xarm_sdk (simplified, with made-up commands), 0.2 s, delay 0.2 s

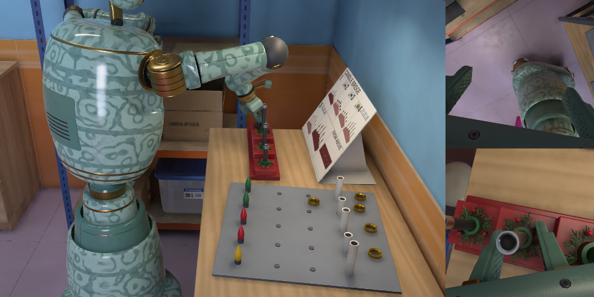R 544 -228 90, 45 -20 -87, -40 -92 0, 38. L 399 262 183, 0 0 -100, 0 -100 0, 110. Base. Camera -768 -1257 849, 65 60 -47, 69 -72 1
right.set_servo_cartesian([543.7, -227.6, 90.3, 180.0, -29.7, -23.4])
right.set_gripper_position(292)
left.set_servo_cartesian([398.8, 261.5, 182.9, -180.0, 0.1, 0.0])
left.set_gripper_position(850)
base.move(0.0, 0.0, 0.0)

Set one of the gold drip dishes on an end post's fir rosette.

right.set_servo_cartesian([544.5, -227.5, 174.0, 180.0, -29.8, -23.4])
left.set_servo_cartesian([398.5, 261.6, 183.1, -180.0, 0.0, 0.0])
